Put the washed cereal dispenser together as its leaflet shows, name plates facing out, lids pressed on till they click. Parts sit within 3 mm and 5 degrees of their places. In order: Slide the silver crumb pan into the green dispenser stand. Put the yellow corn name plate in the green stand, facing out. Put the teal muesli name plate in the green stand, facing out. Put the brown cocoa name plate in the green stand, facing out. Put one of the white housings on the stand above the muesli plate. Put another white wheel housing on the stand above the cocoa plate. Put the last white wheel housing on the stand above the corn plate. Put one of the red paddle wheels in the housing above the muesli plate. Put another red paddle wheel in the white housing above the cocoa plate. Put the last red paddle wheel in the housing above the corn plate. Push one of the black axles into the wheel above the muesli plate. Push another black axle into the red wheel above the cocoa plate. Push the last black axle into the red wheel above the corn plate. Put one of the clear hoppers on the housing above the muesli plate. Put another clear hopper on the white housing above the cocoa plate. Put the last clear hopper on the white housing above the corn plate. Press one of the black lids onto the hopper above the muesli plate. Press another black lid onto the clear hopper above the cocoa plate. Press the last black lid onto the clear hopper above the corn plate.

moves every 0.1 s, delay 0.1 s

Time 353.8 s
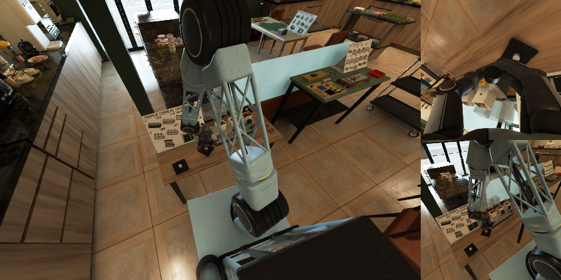C553 R502689389541588522410536524033t500473676i530519676m500530679r470595676e503522339

R509492505500492495500t500507498e523499510
R509493504500493496500e528500513
R509494504500494496500t500505498i500502500m500488497e529501514
R507495504500495497500t500504499i500502501m500489497e524502512
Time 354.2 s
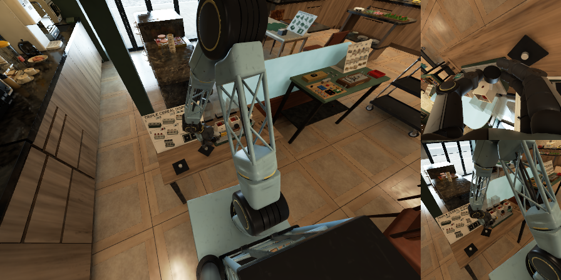C553 R506686391545585527411543512033t500473676i530520676m500529679r470595676e512521342

R505496503500496498500t500503499i500503501m500490497r500502499e519502509
R504496502500496498500t500504499i500501501r500504498e518502508
R504497501500497498500e520504510
R505497502500497498500t500506499r500501500e523506512
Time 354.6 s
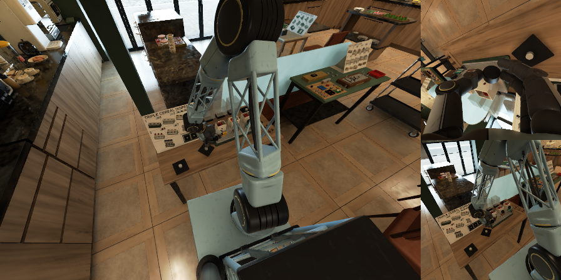C553 R509684393546584529412547505034t500472676i530522677m500529678r470596675e522522347

R505497502500496498500e526507514
R505497501500496498500t500506498r500498501e531511518
R505498501500496498500e538516523
R505497503500497498500t500507498i500499500m500490498e544521525
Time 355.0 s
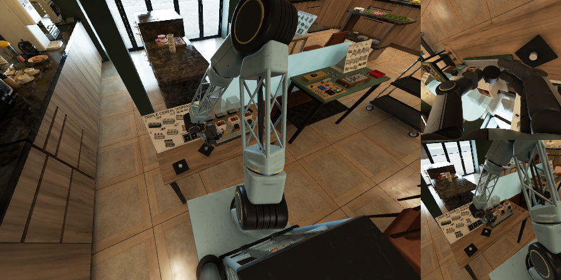C553 R510683393547582532413549501034t500472677i530522677m500529678r470597675e533525353

R504499501500497497500i500498499m500489497r500499500e547529530
R503502500500497497500t500509497i500497499m500488497e551539535
R503500502501497499500t500510497i500497499m500487496e555545533
R503496504502499500500t500511497i500497499m500486496e550541526
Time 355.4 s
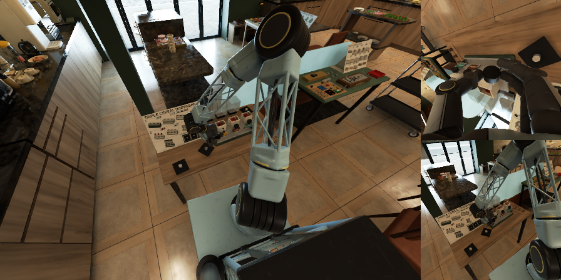C553 R512682394548581534415552496034t500472676i530520677m500529678r470595676e553537364

R502496503m500485496r500500501e528524514
R500499501e508509505
Rt500508498i500501501m500488497r500499501
Rt500504499i500504501m500491498r500498501
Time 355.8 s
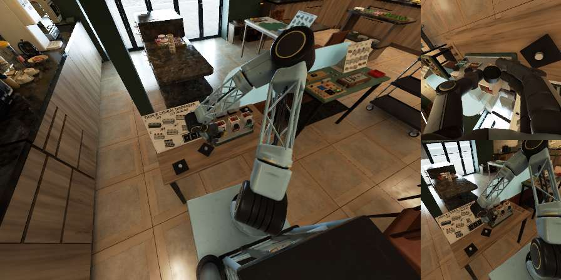C553 R513681395548581535415552496033t500473676i530518676m500529679r470596676e567548371

Rt500503499i500505501r500501499
Rt500503499r500505497
Rr500507497
Rm500490497
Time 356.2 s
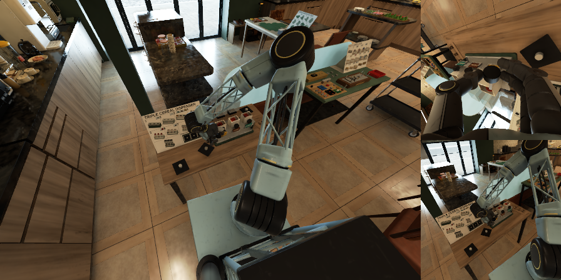C553 R513681395548580535415552496034t500472676i530522677m500529679r470596676e566548371

Rt500506498i500499500r500501500
Rm500490497r500498501
hold
R500499500i500499500r500498501
R500495499500501500500r500497501e510507503
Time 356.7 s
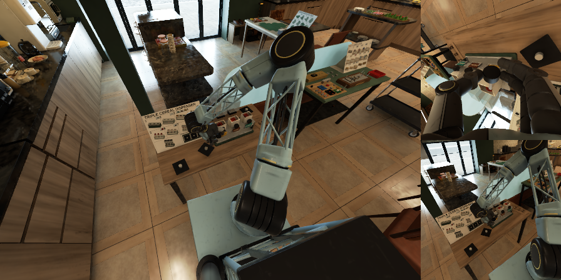C553 R513681395548580535415552496034t500472676i530522677m500529678r470600674e566548371

R501490497501502500500e522518507
R502488498501502500500e534533513
R503486499501503500500t500508498i500499500m500489497r500498501e541546517
R503482498500504500500t500509498i500498500m500488497e539551517
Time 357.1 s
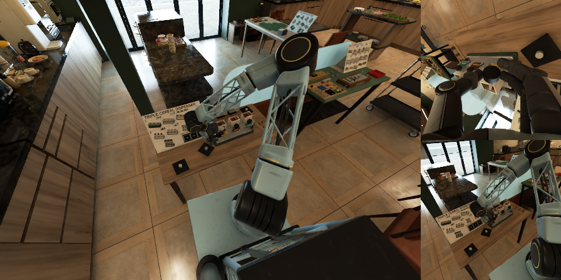C553 R513677394548580535415552498034t500472676i530521677m500529678r470597675e574554373

R503480496500504499500t500510497i500497499m500487496e524532509
R502479495500504499500t500511497i500497499m500486496r500499500e509506500
R501478495500504499500t500512497i500497499m500485496e499483491
R502475495500505499500t500511497e496473486
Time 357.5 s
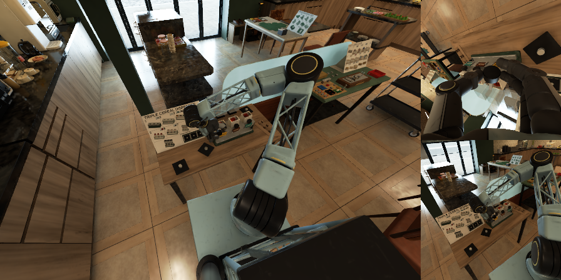C553 R514669392549581532414551502033t500473676i530519676m500529679r470595676e586567377

R502478495500505499500t500510497i500499500m500486496
R501484496t500508497i500501500m500487496
R501491499500502500500t500506498i500503501m500488497
R501496500t500503499i500505501m500491497
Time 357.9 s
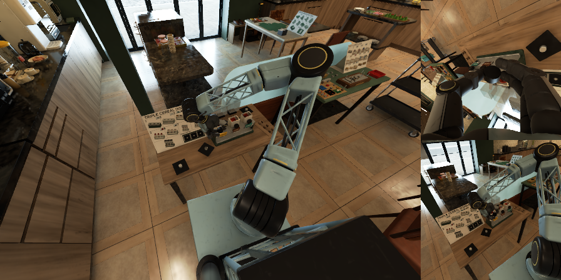C553 R514660391552580529415552507033t500473676i530517676m500529679r470595676e585559372

Rt500502500m500491498r500505498
Ri500503501m500490498r500508497
Rt500505499
R501500501500500502500t500506498i500500501r500502499
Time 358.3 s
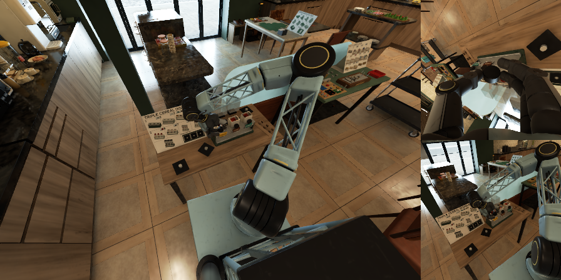C553 R514660391552581529415552508034t500471677i530522677m500529679r470599674e586558371

R501501504501501506500
R503501508503501510500
R504502512504501515500t500505499
R505502514506501517500i500500499r500501499
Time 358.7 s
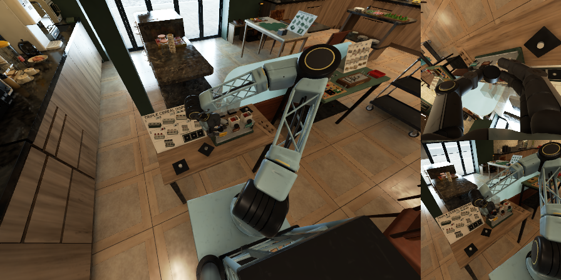C553 R515660392546584530411545510034t500472676i530522678m500529679r470601674e591559369

R505502516507501518500
R504503515507501519500t500506498i500500499m500490497r500498501e549523479
R504503515508501519500t500507498i500499500r500496502e549528478
R505503516509500518500t500509497i500498499m500489496r500495502e548530477
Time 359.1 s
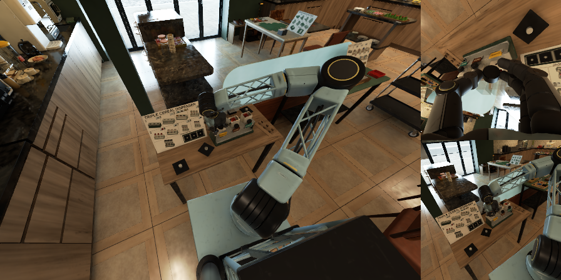C553 R516661399525590536403521515034t500471676i530522677m500528679r470601673e610566361

R504503515509499518500t500510497i500497499m500487496r500496502
R506505513508497518500
R509507509506494517500t500511497i500497500m500486496r500498501e547530462
R508506505504493514500i500498500e534501458
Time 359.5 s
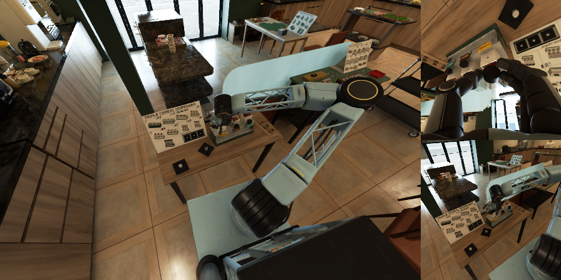C553 R517663405501588547401494515033t500472676i530519676m500528679r470596675e629579351

R505503500502494509500e511466462
R502502498501495505500t500509497m500487496e495446468
R502503498500495504500i500501500m500488497e485442472
R504503498499496504500t500508498e480443474
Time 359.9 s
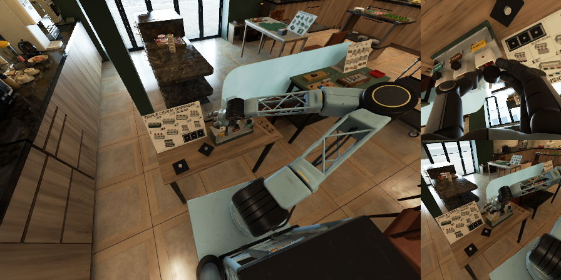C553 R519665406485586549402479506033t500473676i530518676m500529679r470595676e634569336

R504502498499496504500t500507498i500502500m500488497e476446475
R503502498499496504500e472450478
R503502498499496504500m500487496e469453480
R503503498498496504500t500508498e464455483
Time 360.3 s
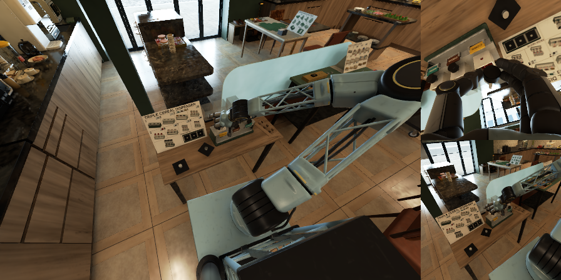C553 R521666405478585548403474501033t500473676i530519676m500529679r470595676e624547327

R504503498498495504500i500499500m500486496e459456485
R504503498498495505500t500509497e459460488
R505503497499495505500e461467491
R505503497499496504500e464474495
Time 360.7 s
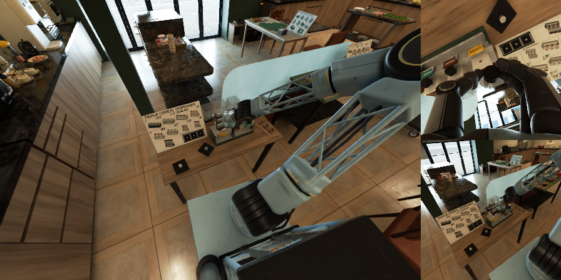C553 R522668404469584544405468496033t500473676i530519676m500529679r470595676e609529321

R504503497498496504500t500507498i500501500m500488496r500499500e466479498
R505505497497494505500t500505499i500502501m500489497
R507506497497492507500t500504499i500503501e468485505
R508506497497491508500r500503499
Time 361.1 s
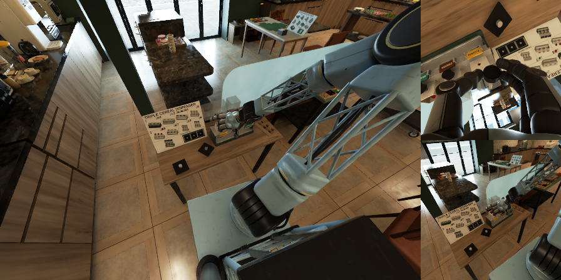C553 R524669403460583540408461490033t500473676i530519676m500529679r470594676e594520320

R512508495496490510500t500506498i500501500r500502499e506508510
R512510494495489512500t500508498i500499500m500489497r500501500e523518512
R513511494494488513500t500509497i500498499m500488496e533526514
R513511494493488513500t500511497i500497499m500486496e535530515
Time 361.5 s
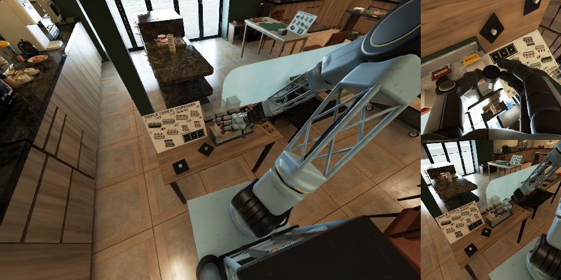C553 R528672401444577529417448479033t500472676i530521677m500528679r470596675e596522323

R511514496494489512500e535533517
R508517498495491510500t500510497r500499500e531535519
R504523502496493507500m500487496e531538520
R501529506497495504500e529541521
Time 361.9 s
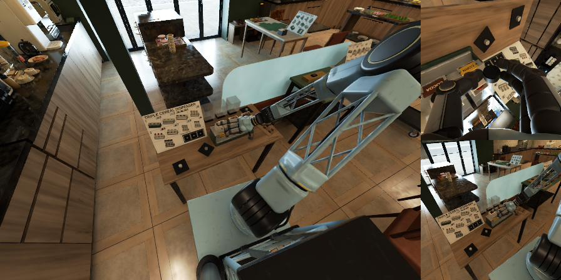C553 R532677399428568513432432472033t500473676i530519676m500528679r470595676e610535330

R498531508498498503500e523539521
R496530509e521537517
R496523508t500509497e517529512
R498516506
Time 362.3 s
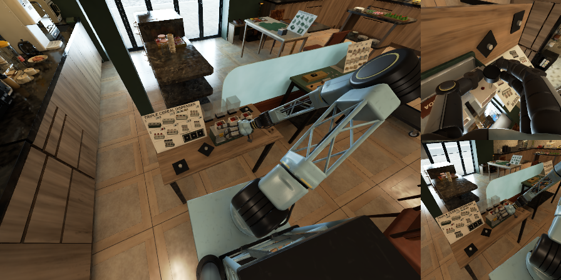C553 R531690401424564507437428472033t500473676i530518676m500529679r470594676e621552338

R499508503
R499503501t500506499i500502501m500488497
Rt500504499i500504501m500490498r500501500
Rt500503499m500491498r500504498
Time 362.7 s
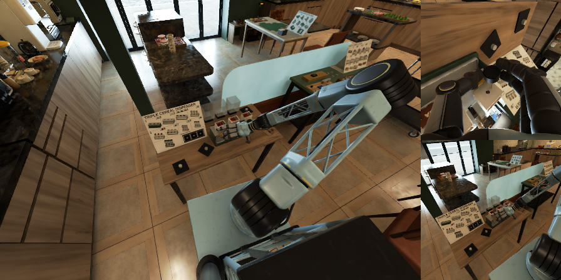C553 R531695403424565507436428472033t500473676i530519676m500529679r470594676e623558341

Rt500504499r500506497
Rr500507497
Rt500506498r500504498
Rr500501500
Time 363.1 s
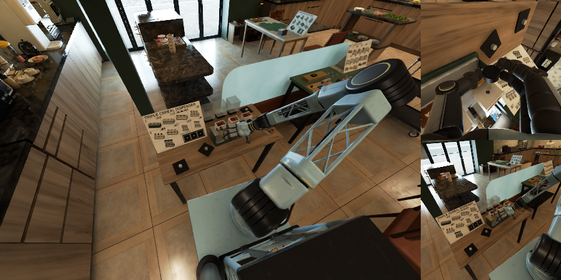C553 R531695403424565507436428472034t500471676i530522677m500528679r470600673e623557341

Rr500498501
Ri500499500
Rm500491497r500497501
R501500500499500502500r500497502
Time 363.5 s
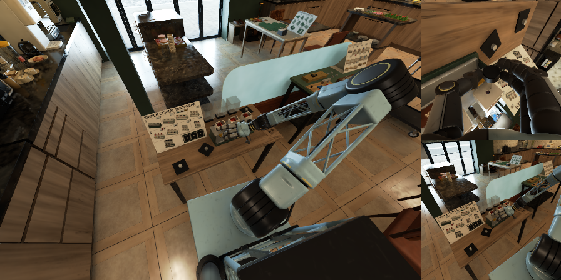C553 R531695403424565507436428472034t500472676i530522677m500528679r470600674e623557341

R503501501498500505500r500497502
R505502501497500508500
R506502502496500510500t500507499r500498501
R505501502495501510500t500507498r500498501
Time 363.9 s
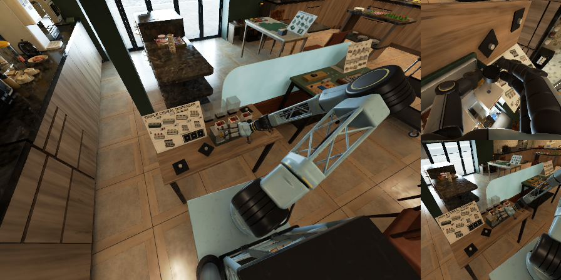C553 R532695403419559505442423474034t500471676i530521677m500528678r470597675e626562341

R504501501496501509500
R502501500497501507500
R502501500
R501501501499500502500
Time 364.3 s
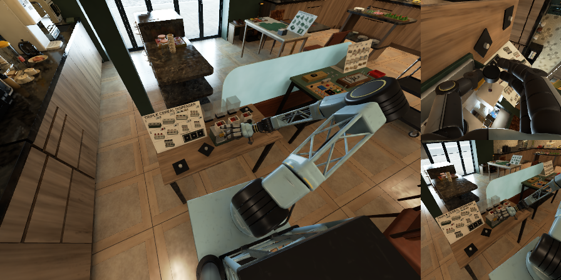C553 R533695404413549503451415479033t500472676i530521677m500528678r470596676e632570340

R500500500
hold
hold
hold
hold
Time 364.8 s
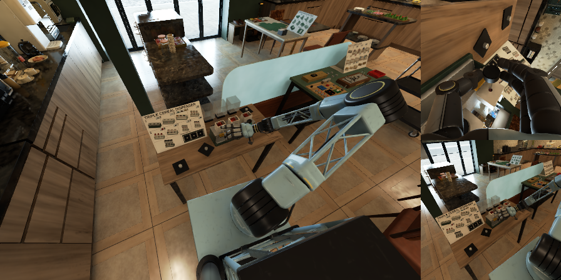C553 R533695404412548503452414480033t500472676i530521677m500528678r470596676e633571341

hold
R497500504
R495500508
R495500509
R497500507501500500500
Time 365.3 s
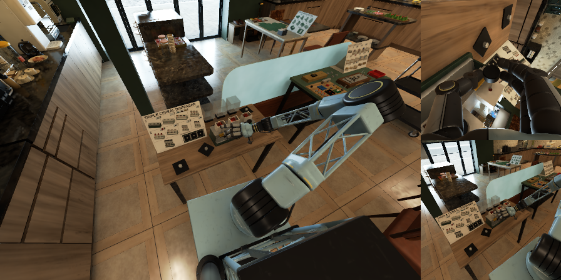C553 R532695406412548503452414480033t500472676i530521677m500528678r470596676e632572342

R498500504502500498500
R498499502502499495500
R498498500503499492500
R498498500504500489500m500490498
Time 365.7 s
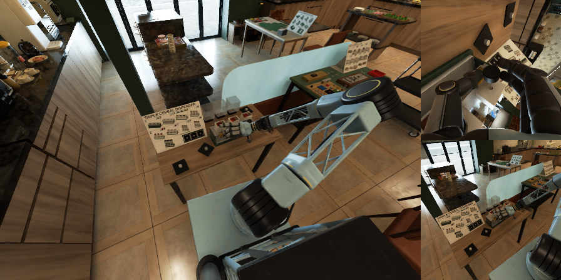C553 R531695408414551503450416478033t500472676i530521677m500528678r470596676e630571343

R498498499505500488500t500508498i500499499m500489497
R498498499505499488500t500509497i500498499m500488497
R498498500505499487500t500510497i500497499m500487496
R498498500505500487500t500512496i500497499m500486496r500499500e473470501
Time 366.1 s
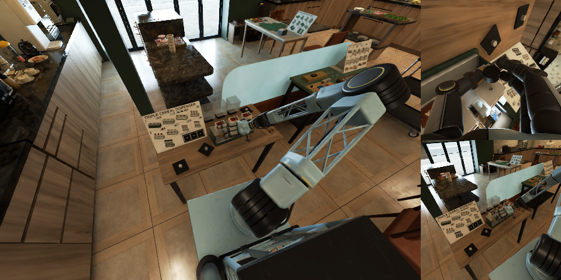C553 R531695407423564507437427472033t500472676i530520676m500529678r470596676e623560343

R497497499506500488500t500513496i500496499m500484495
R497498499506500488500t500510497i500499500m500486496
R498498500506500488500t500509498i500501501m500487497
R497498499505500489500i500501500m500486496
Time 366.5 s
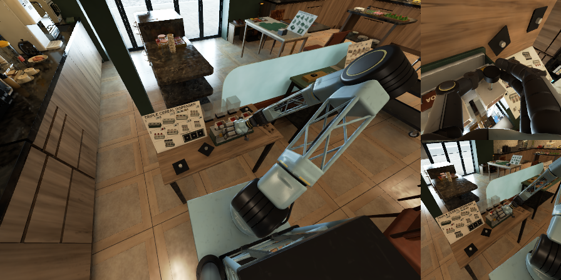C553 R530694408436576512426442467033t500473676i530517675m500529678r470594676e614549342

R498498499505501491500t500510497m500485496
R499499499504501493500i500499500
R499499500503500495500m500486496
Rt500508498i500501501m500487497
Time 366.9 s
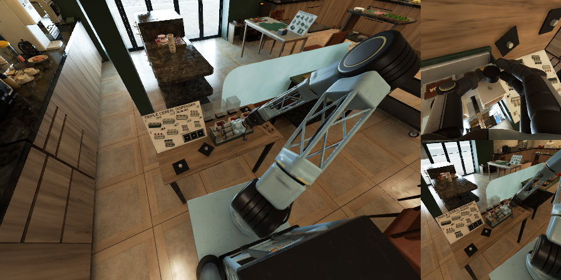C553 R530694408446582519418455464033t500473676i530518676m500529679r470594676e606542342

R501500501497500505500t500507498i500503501m500489497
R502501501495500511500i500502500
R501501501499500503500t500508498m500488497
R498499500503500493500t500507498i500501500
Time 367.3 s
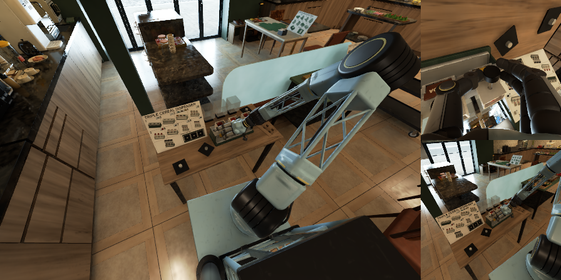C553 R530694408442580516421450465033t500473676i530519676m500529679r470594676e610544342

R496498500502500495500t500506499m500489497
R500500501499500502500t500507498m500488497
R503500501500500500500t500509498i500499500m500487497
R497499500504499491500t500510497m500487496
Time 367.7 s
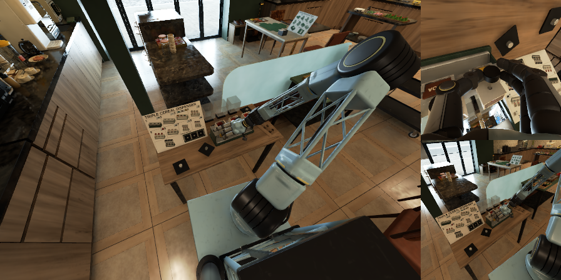C553 R530694408445582518419453465033t500472676i530520676m500529679r470594676e608543342

R493498500506499486500t500508498m500488497
R496499500506500487500
R500499501503500494500m500489497
R499499501500500500500i500501500
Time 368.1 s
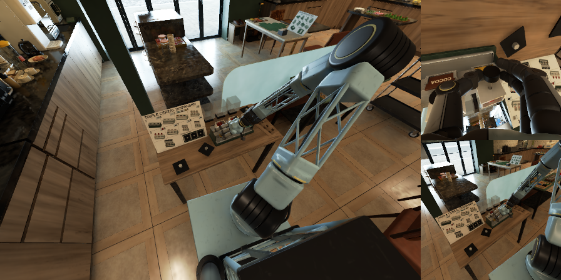C553 R529694408457587523414468462033t500472676i530519676m500529679r470594676e596535343

hold
Rt500507498
Rt500506498i500502500m500490497
Rt500505498r500501500
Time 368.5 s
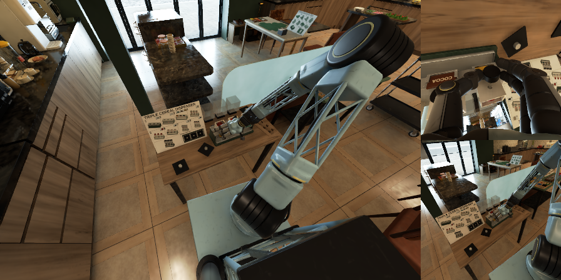C553 R529694409457587523414468462033t500472676i530520676m500529679r470594676e596535344

Rt500506498i500501500m500489497
Rt500509498i500498500m500488497
Rt500508498i500499500m500489497
Rt500507498m500490497r500499500
Rt500508498m500489497
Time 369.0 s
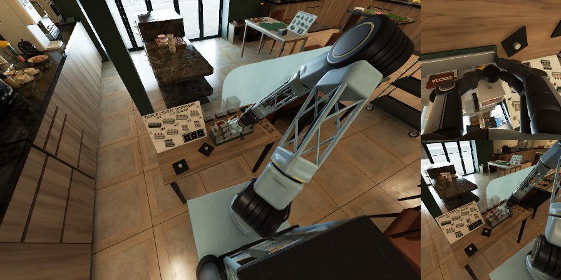C553 R529694409457587523413468462033t500472676i530520676m500528679r470596676e596535344

Rt500506498i500501500m500490497r500499500
Rt500508498m500489497
R499499501i500499500
R499500502i500499500
Rt500507498i500500501m500490497
Rt500508498m500489497
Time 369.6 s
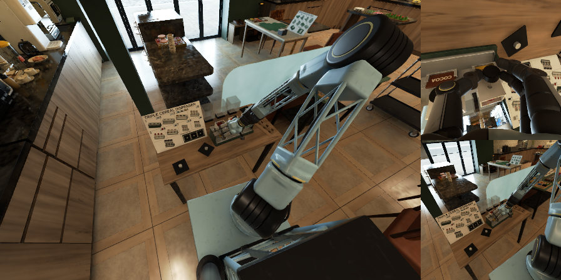C553 R529694409457587523413468462033t500472676i530520676m500528679r470594676e596535344

Rt500505499i500502501m500491498r500501500
Ri500502500r500504498
Rt500504499m500492498r500506497
Rr500507497
Rr500506497
Rt500505499r500504498
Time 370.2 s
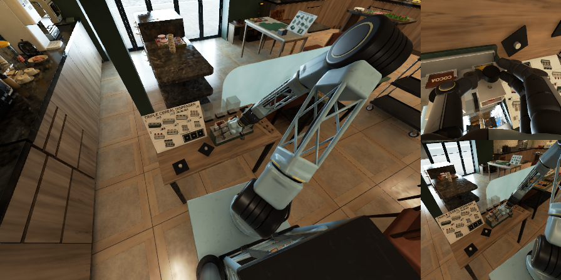C553 R529694409457587523414468462034t500471677i530522677m500528679r470600674e596535344

R500499500500500501500
R500498501499500503500r500500499
R500498503498501504500t500506498r500499500
R499498503500501499500
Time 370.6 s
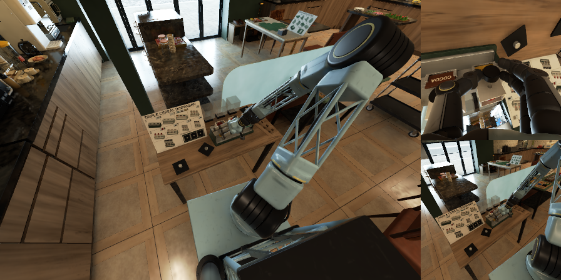C553 R529694409456587523414466462034t500471677i530522677m500528679r470603672e597536344

R497499503502500494500
R496499504501499498500m500491498
R498500505498500505500t500507498i500499500m500490497r500497502
R501501506498500504500t500509498i500497499m500489497r500495503
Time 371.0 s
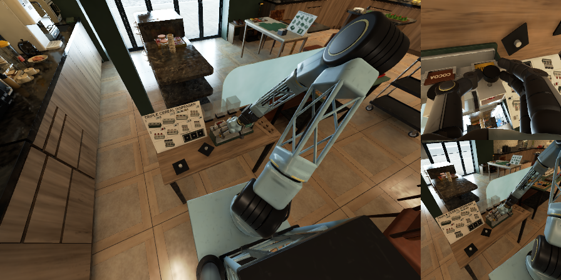C553 R528693411458588523413468462033t500471676i530522677m500528679r470602672e595534345

R498500505501500498500t500510497m500488497r500495503
Rt500508498m500489497r500495502
R499499500t500506498i500501500m500490497
Rt500507498i500501500r500498501
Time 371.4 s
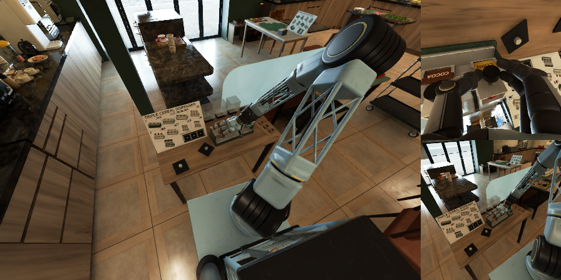C553 R528693413457587523413467462033t500472676i530520676m500528679r470597675e594535346

Rt500506498r500499501
Rt500505499i500502501m500492498r500502500
Rr500504498
hold
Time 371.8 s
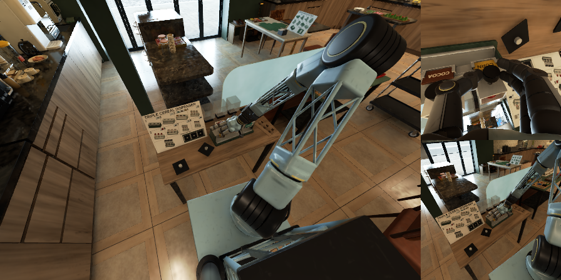C553 R527693413457587523413467463033t500472676i530521677m500528679r470596676e594535346

hold
R500500502499500502500r500502499
R499501505499500504500r500502499e505506503
R498501506500500500500r500502499e494500505
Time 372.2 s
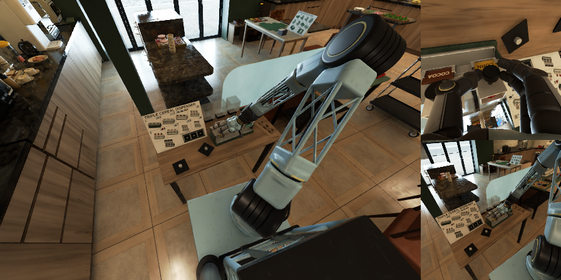C553 R527693413456587522414466463034t500471676i530522677m500528679r470599674e594536346

R497499505502500495500r500502499
R496498505502500496500
R498499504
R500500503500500501500r500501499
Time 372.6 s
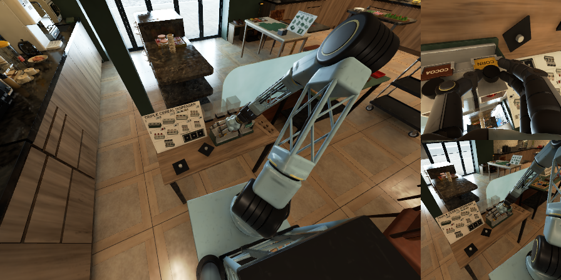C553 R527693416458588524413469462033t500471677i530522677m500528679r470601673e591535348

R500499503r500502499
R499500501
R498500500
R499500500
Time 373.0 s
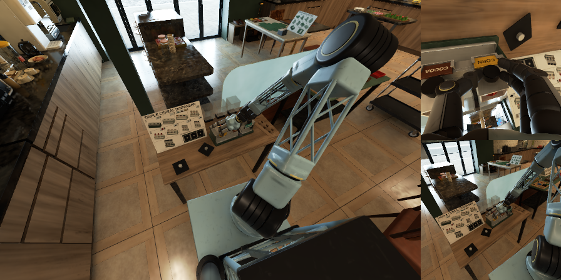C553 R526693417458587524413468462034t500471677i530522677m500528679r470603672e591535348

R501500501
R500500501
R498500500
R499500501
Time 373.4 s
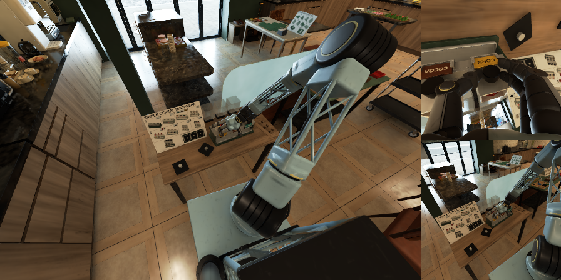C553 R526693417458587524413468462033t500471677i530522677m500528679r470603672e591536348

R501500501
R500500501
R499501500
R499501501
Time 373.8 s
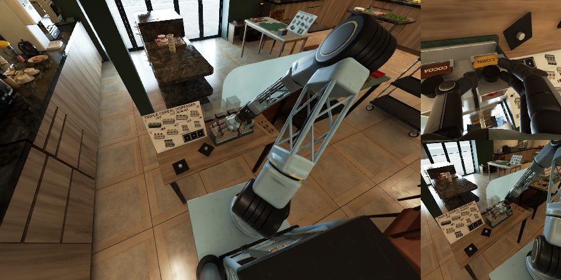C553 R526693417458587524413468462033t500471677i530522677m500528679r470603672e590536348

Rr500501499
R500501502t500506498r500499500
R499501502t500505499r500501500
Rr500500501
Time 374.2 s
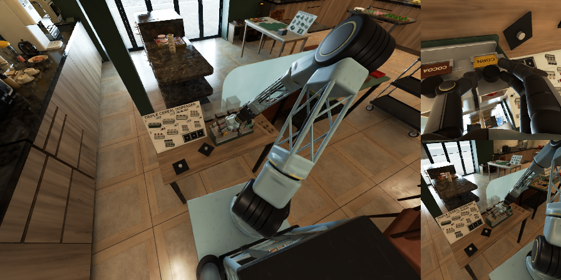C553 R526693418458587524413468462033t500472676i530522677m500528679r470603672e590536349

Rt500507498i500499499m500490497r500497502
Ri500498499r500495502
Rt500509497m500489497r500496502
Rt500510497i500497500m500488497r500495502
